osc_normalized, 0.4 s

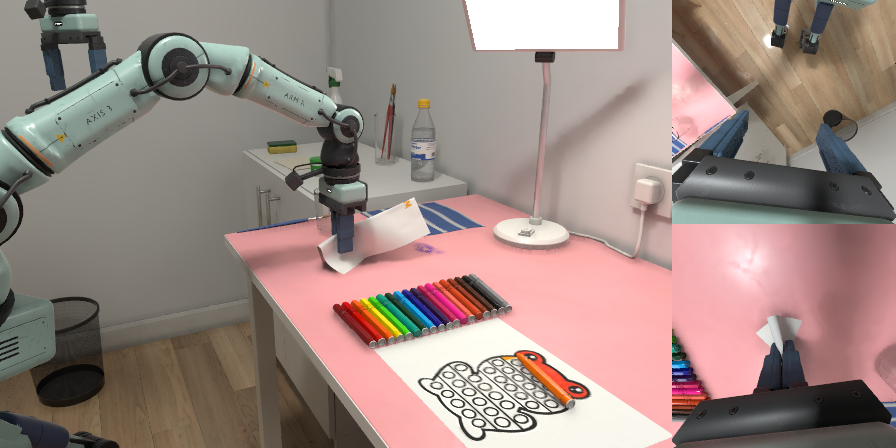R 371 -522 41, 0 0 -100, 66 75 0, 6. L 296 -27 334, 0 0 -100, 0 100 0, 94. Camera -572 -891 425, 88 36 -32, 37 -93 -3

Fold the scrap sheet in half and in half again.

[-0.030, 0.020, 0.057, -0.082, 0.087, 0.000, 0.91, 0.000, 0.000, 0.000, 0.000, 0.000, 0.000, -1.00]
